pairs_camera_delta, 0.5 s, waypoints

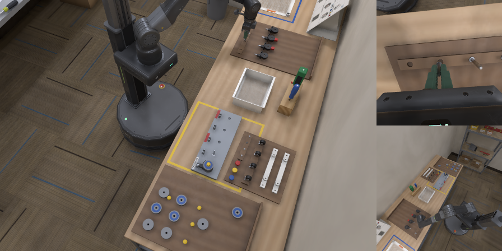R 357 -558 1885, 0 50 86, 40 -79 46, 7. Base. Camera 2189, 0 -50 -86

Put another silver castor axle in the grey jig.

position x=-20 y=+25 z=-96 grip=-7 | base forward=+0 left=+0 turn_left=+0.0
